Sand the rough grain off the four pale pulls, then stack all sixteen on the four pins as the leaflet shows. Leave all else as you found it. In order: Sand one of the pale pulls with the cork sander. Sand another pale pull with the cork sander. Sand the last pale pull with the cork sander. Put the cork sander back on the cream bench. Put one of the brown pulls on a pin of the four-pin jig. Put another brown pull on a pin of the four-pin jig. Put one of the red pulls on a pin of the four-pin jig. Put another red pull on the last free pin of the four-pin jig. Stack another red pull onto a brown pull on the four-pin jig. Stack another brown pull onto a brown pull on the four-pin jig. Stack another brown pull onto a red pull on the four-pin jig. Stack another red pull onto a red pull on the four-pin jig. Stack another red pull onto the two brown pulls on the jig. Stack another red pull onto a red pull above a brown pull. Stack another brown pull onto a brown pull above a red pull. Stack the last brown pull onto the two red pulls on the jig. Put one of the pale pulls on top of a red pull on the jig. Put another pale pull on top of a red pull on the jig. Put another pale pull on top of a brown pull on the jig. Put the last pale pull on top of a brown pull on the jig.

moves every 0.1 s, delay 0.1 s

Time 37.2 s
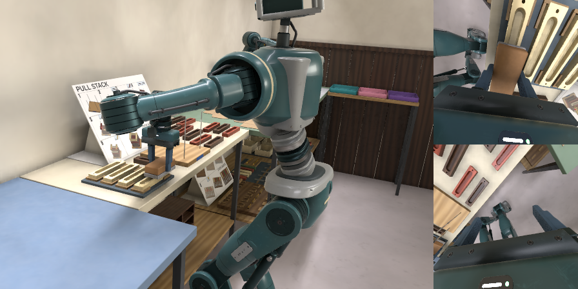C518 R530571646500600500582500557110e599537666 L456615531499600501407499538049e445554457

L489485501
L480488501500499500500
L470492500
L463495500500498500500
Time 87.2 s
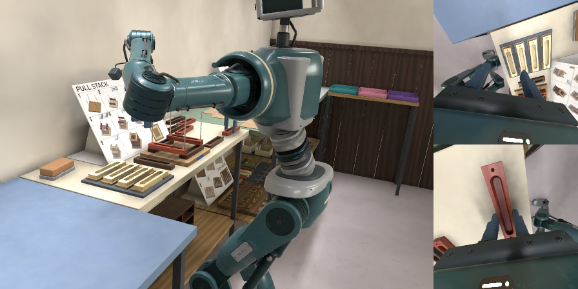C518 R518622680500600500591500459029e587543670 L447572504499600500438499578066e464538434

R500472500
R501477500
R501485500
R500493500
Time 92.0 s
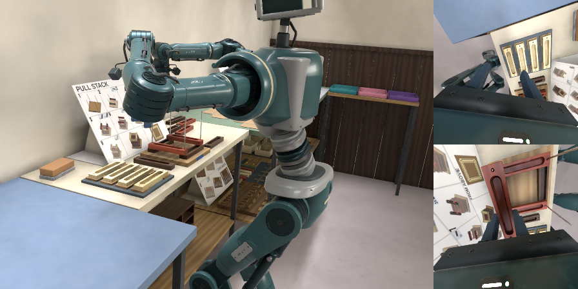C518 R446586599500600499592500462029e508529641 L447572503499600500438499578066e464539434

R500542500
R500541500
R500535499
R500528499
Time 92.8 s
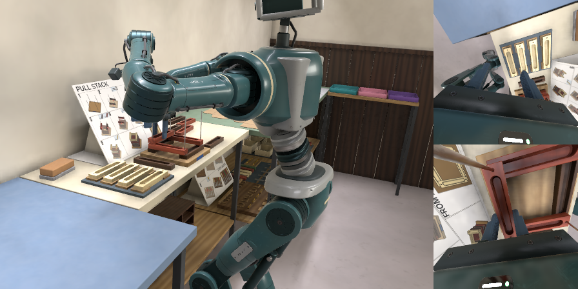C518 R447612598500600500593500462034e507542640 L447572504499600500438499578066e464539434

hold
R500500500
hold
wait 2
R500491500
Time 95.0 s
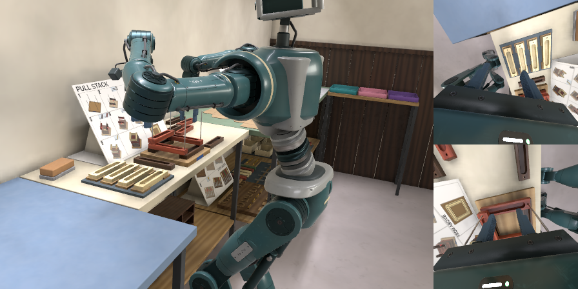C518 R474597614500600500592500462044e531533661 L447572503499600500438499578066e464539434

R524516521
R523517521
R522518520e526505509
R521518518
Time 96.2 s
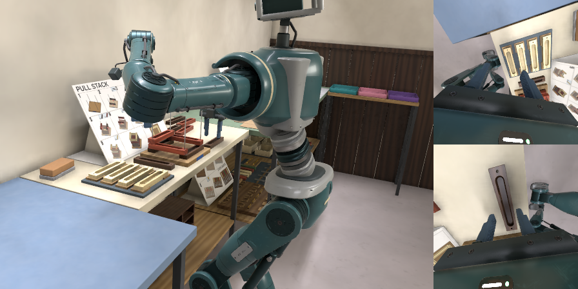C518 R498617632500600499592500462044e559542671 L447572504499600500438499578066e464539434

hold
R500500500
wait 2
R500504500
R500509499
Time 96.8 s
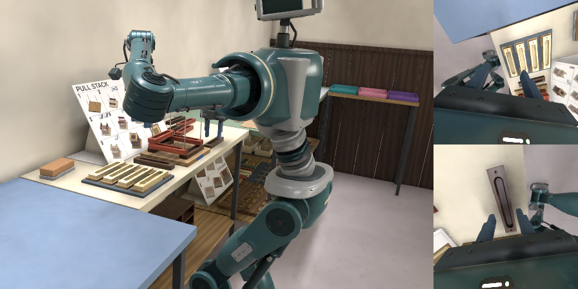C518 R498618632500600500592500462044e559542671 L447572503499600500438499578066e464539434

R500513499
R500513499
R500511500
R500507500500500500475
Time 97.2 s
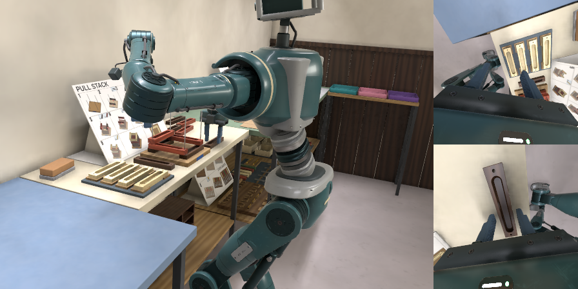C518 R498623632500600499592500462044e558544671 L447572503499600500438499578066e464539434

R499504500
hold
R500501500
R500499500
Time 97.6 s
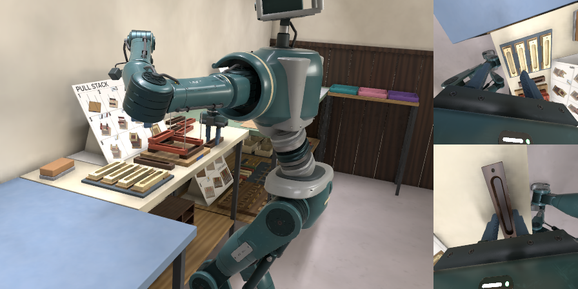C518 R498625632500600500592500462030e557545671 L447572503499600500438499578066e464539434

R500491500
R500481500
R501473500e504486501
R501471500
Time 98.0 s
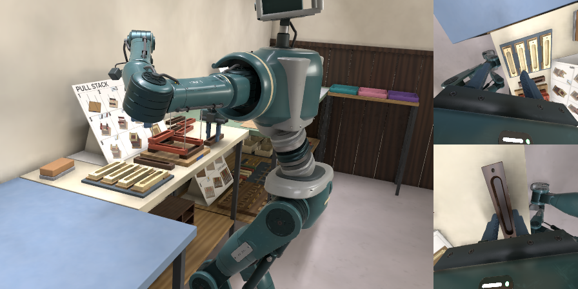C518 R498620632500600499593500462029e558544671 L447572503499600500438499578066e464539434

R500477500
R500486500
R500493501
hold
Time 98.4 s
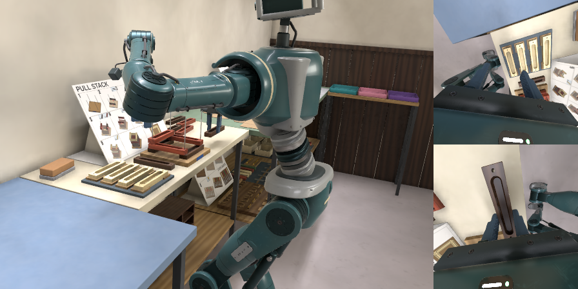C518 R498611632500600499592500462029e560539671 L447572504499600500438499578066e464539434

hold
hold
R492494497
R484487494
R477481490
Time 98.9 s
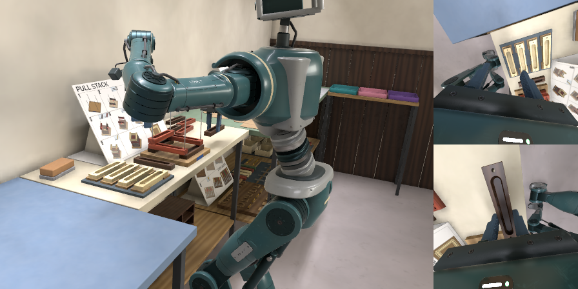C518 R497610631500600499592500462029e559539671 L447572504499600500438499578066e464539434

R474478487
R471475484
R472474480
R473472475
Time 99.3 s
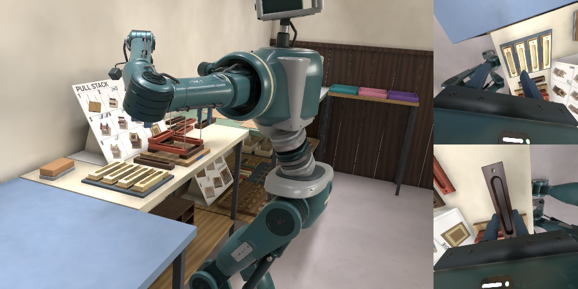C518 R487601626500600500592499462029e547535668 L447572504499600500438499578066e464539434

R475472471e466484484
R479473467e469481483
R482474465e471483482
R487475464
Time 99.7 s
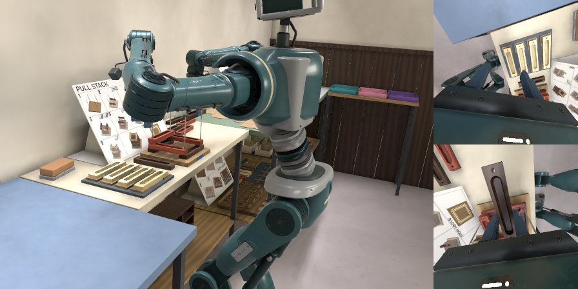C518 R476590615500600500592500462029e534529662 L447572504499600500438499578066e464539434

R491478464
R495481466
R498484470
R500488477
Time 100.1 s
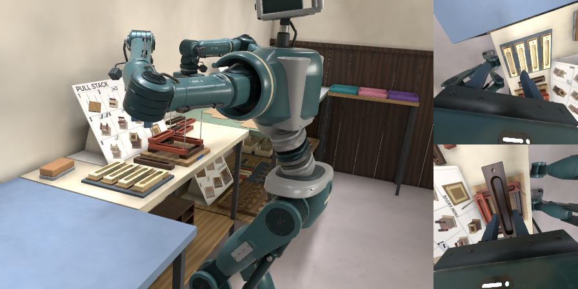C518 R472580600500600500592500462029e523523654 L447572503499600500438499578066e464539434

R500492484
R500496491
hold
hold
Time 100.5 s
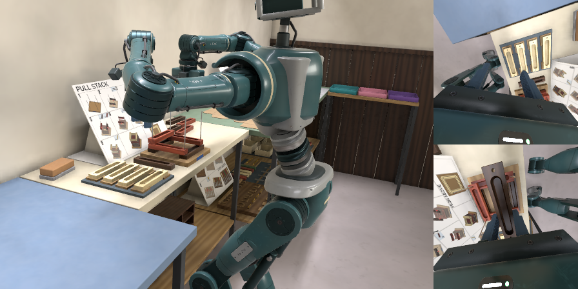C518 R472576593500600500592500462029e519521650 L447572503499600500438499578066e464539434

hold
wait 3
R508501492
R515502484
R515504483
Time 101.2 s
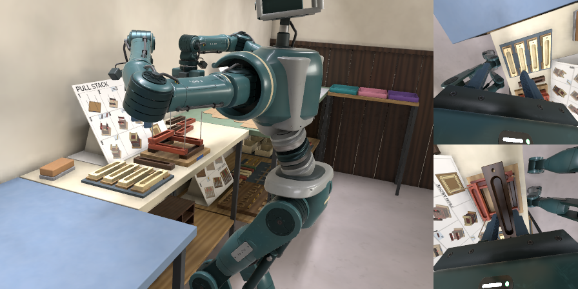C518 R473577592500600500592500462029e519521650 L447572504499600500438499578066e464539434

R511506487
R506508493
R502508498
R500509500
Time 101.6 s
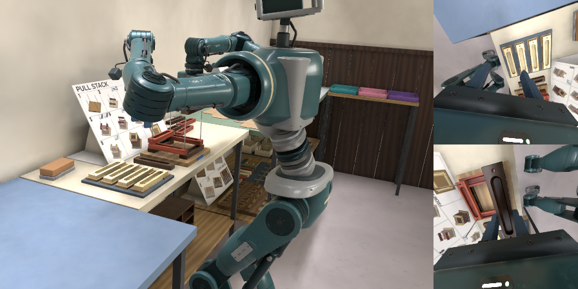C518 R478579586500600500592500462029e518521649 L447572503499600500438499578066e464539434

R500511500
R500514499
R500519499
R500529500
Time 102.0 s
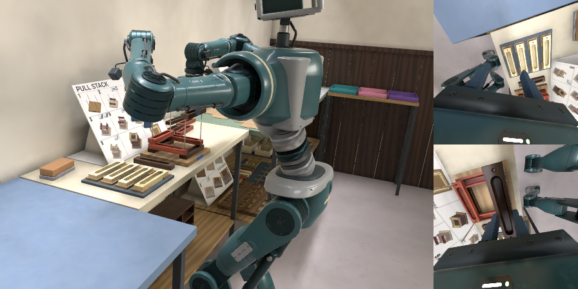C518 R478584586500600500592499462029e517523649 L447572503499600500438499578066e464539434

R500538500
R499542500e496520501
R499541500e495518498
R499535500
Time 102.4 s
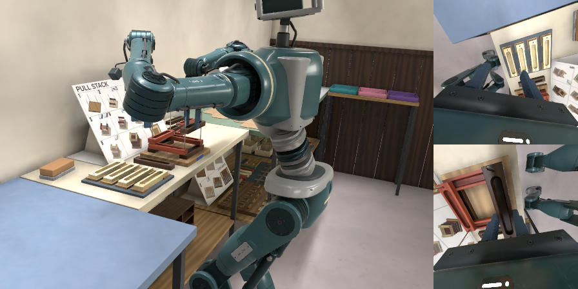C518 R478598586501600500592499462029e515531649 L447572504499600500438499578066e464539434

R500527500
R500518500
R499510500500500500515
R499504500
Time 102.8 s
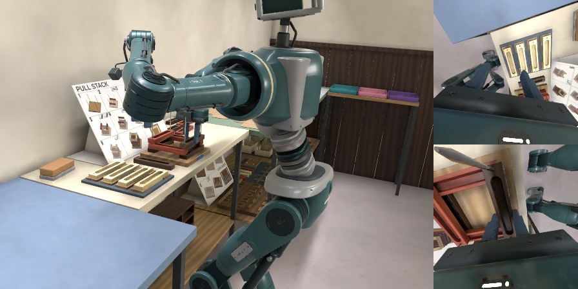C518 R478610586501600500592499462029e514537648 L447572503499600500438499578066e464539434

hold
hold
hold
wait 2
R501491500
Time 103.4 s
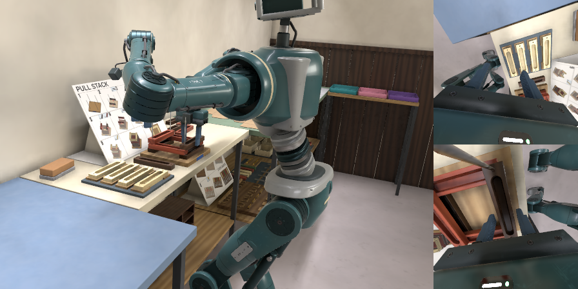C518 R478611586501600500592499462044e514537648 L447572503499600500438499578066e464539434

R501480500
R500468500
R500462502
R504460510
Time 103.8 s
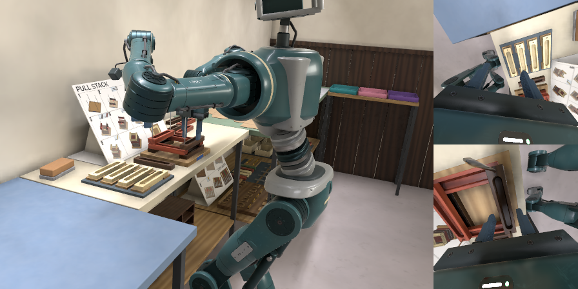C518 R478604586501600500592499462044e515534649 L447572504499600500438499578066e464539434

R508462519500501500500
R512466527500503500500
R514471534500504500500
R516479539500504500500e538491523
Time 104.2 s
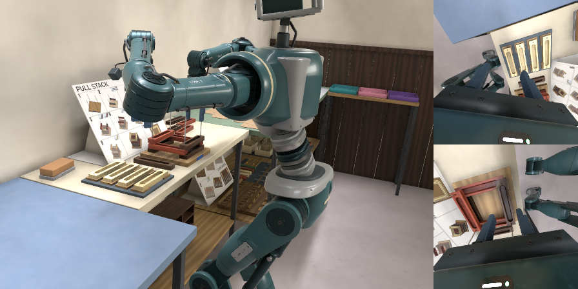C518 R480588593500600500592500460044e522526654 L447572503499600500438499578066e464539434

R515486543500504500500e540493521
R512495547500505499500e540501520
R509504550500505499500
R505512551501505499500
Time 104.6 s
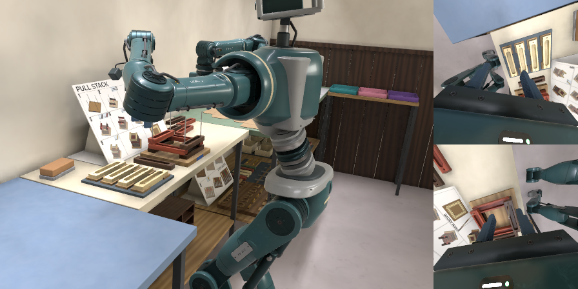C518 R486581610500600499589500454044e539524664 L447572503499600500438499578066e464539434

R502516551501505500500
R499519549500505500500
R498521546500504500500
R497520542501504500500
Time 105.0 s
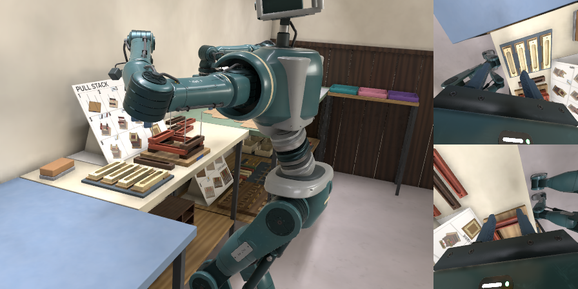C518 R487588631500600499585499448044e552530669 L447572503499600500438499578066e464539434

R497518536501504500500
R498514527
R498510519500502500500
R499505510
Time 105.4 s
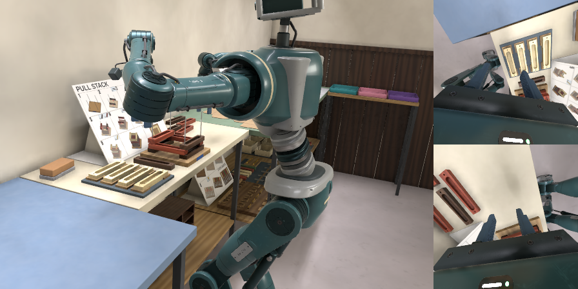C518 R487595646500600500583499444044e557534670 L447572504499600500438499578066e464539434

hold
hold
hold
B500498502
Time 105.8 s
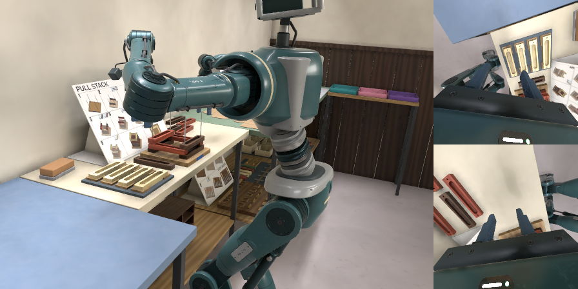C518 R486597649500600499582499443044e557535671 L447572503499600500438499578066e464539434

B499494507
B499489515
R500500500 B500483523
B500477530
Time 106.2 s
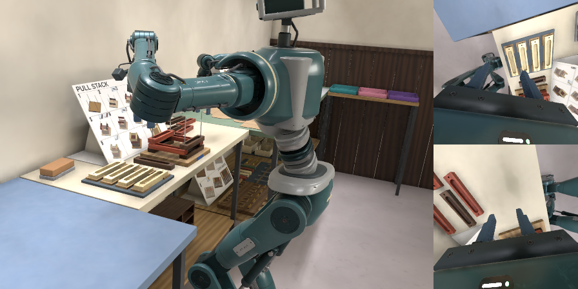C518 R485597650500600500584500446044e556535672 L450572503499600500436499577066e468539434

B500471535
B500468540
B500465544
B500464547
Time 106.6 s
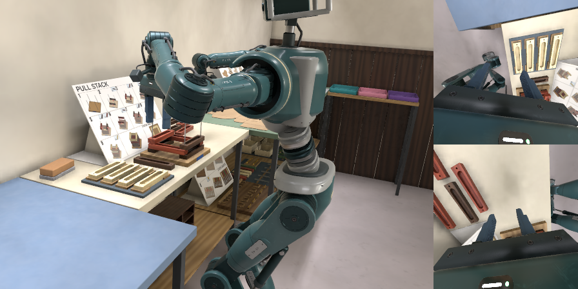C518 R479597652500600500589500455044e548535682 L460572503499600500428499569066e484539436

B501463547
B501464547
B500465545
B500468542
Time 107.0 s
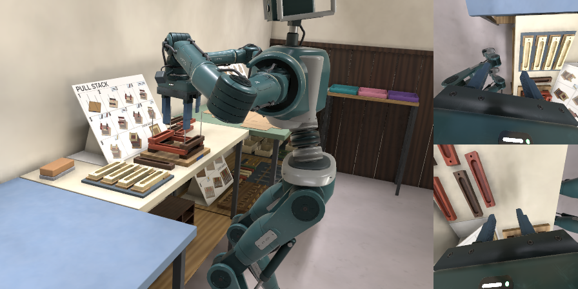C518 R471597655500600500595499467044e536535694 L472572504499600500419499559066e506539441

B500471537
B500476531
B500481525
B500487518
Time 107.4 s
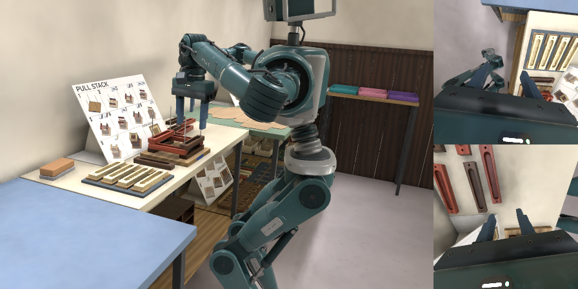C518 R465597656500600500597499477044e525535702 L482572507499600500413499550066e523539447

B500492510
hold
hold
hold
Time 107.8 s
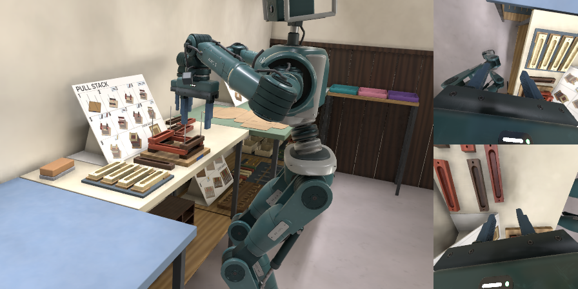C518 R464597657500600500598500480044e521535704 L484572507499600500412499548066e528539450

hold
hold
R497503511500501500500
R494507522500502500500
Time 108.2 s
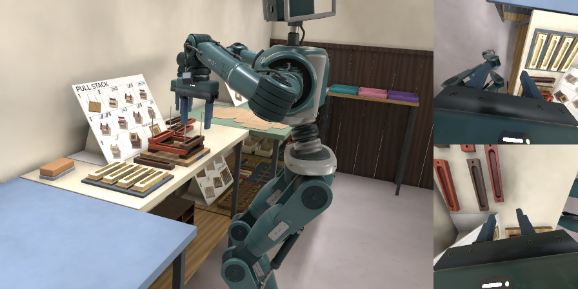C518 R464597657500600500598500480044e521535704 L484572507499600500412499548066e528539450

R492511533500503500500
R490513538500504500500
R489514543500504500500
R488515547500504500500
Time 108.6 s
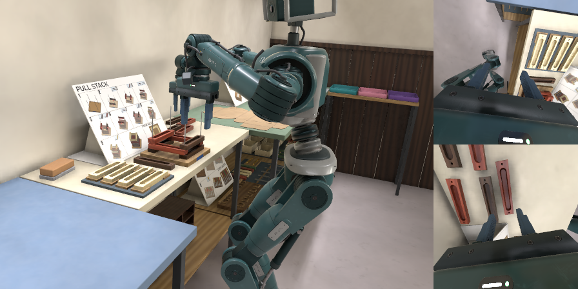C518 R460601671500600500597500475044e524537706 L484572507499600500412499548066e528539450

R487516550500505500500
R486517550500505500500
R487517549500505500500
R487517548500505500500
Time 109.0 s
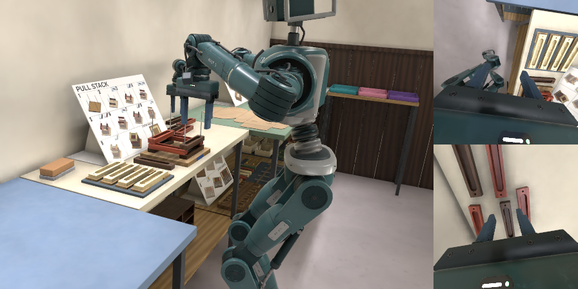C518 R455608692501600499595499469044e526540708 L484572507499600500412499548066e528539450

R487516546500504500500e491503495
R488515543500504500500e487504492
R490512536501504501500 Le500499500
R493512529501504500500
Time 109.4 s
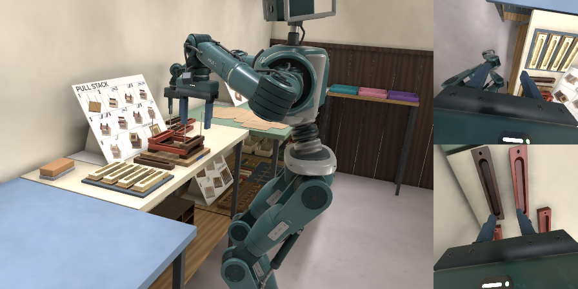C518 R450614711501600499593499462044e522542705 L484571507499600500412499548066e528538450

R495510518
R496505509500501500500
R498503503500501501500
hold
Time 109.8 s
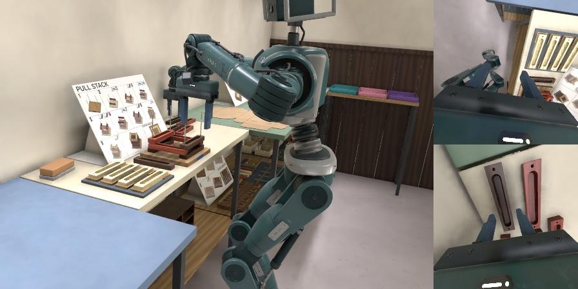C518 R448618718501600499592499460044e519546703 L484572507499600500412499548066e528539450

hold
hold
R500505502
R500511504500501500500
R500515503
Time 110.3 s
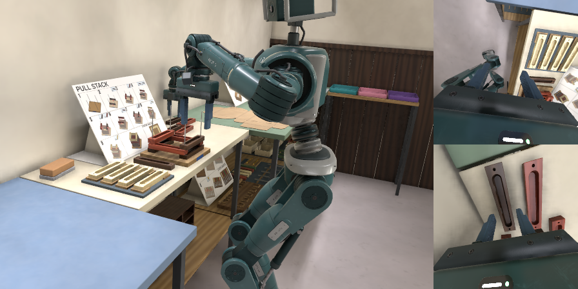C518 R448619718500600500591500459044e519546703 L484572507499600500412499548066e528539450

R499514501
R499510499
R500506500500500500475
R500503500
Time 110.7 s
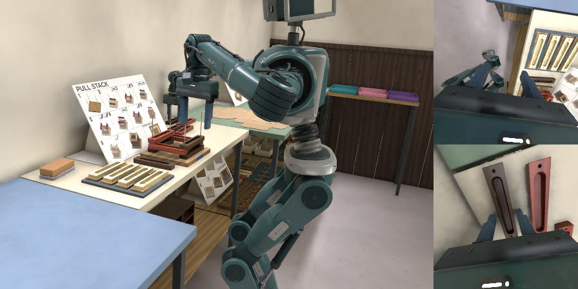C518 R447624719500600500591500459044e517549701 L484572507499600500412499548066e528539450

R500502500
hold
R500500500
R500492500
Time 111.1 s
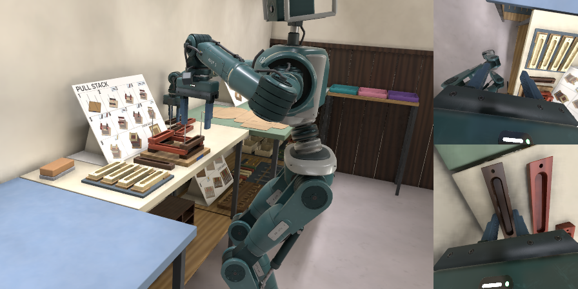C518 R447625719500600500591500459030e517549701 L484572507499600500412499548066e528539450

R500481500
R500472500
R501471500
R500477500
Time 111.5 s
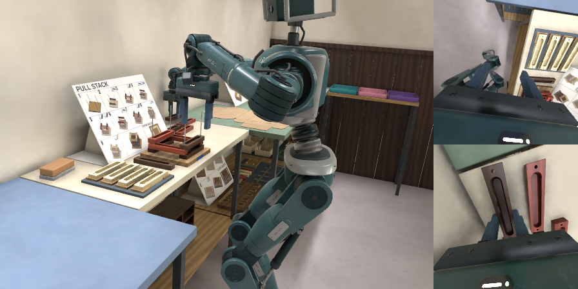C518 R447618718500600499591500459030e518546703 L484572507499600500412499548066e528539450

R500485501
hold
R500498500
hold
